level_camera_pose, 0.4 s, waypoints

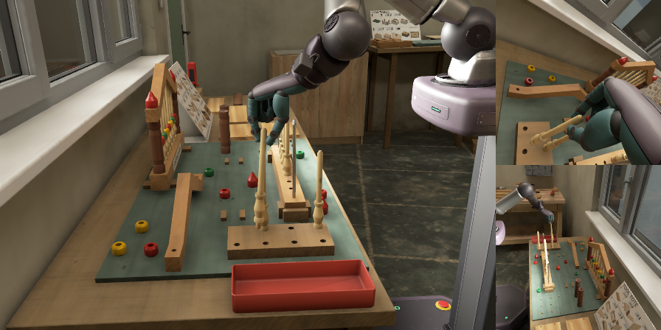R 22 242 795, -15 98 9, -86 -18 47, 2, tips 15 33 124, 16 56 125, 6 44 66, -10 41 59, -21 41 54. Base. Camera 510, -1 35 94, 100 3 0
R505561449485598509414482547002t500500500i500500500m500500500r500500500l500500500 B500500500

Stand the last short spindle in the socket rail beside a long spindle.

R502559454485598508414483547000t501507499i500494498
